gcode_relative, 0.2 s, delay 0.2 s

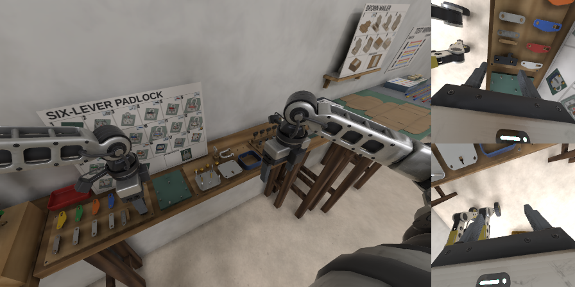R 328 -336 113, 0 0 -100, 1 -100 0, 87. L 445 50 64, 0 0 -100, 100 -1 0, 66. Base. Camera 117 -36 488, 70 -32 -64, -42 -91 0

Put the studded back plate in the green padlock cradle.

T1 G91 G1 X31.4 Y42.1 Z-7.0
T2 G91 G1 X1.1 Y2.1 Z-8.7 A0.0 B0.2 C0.2 S66.2
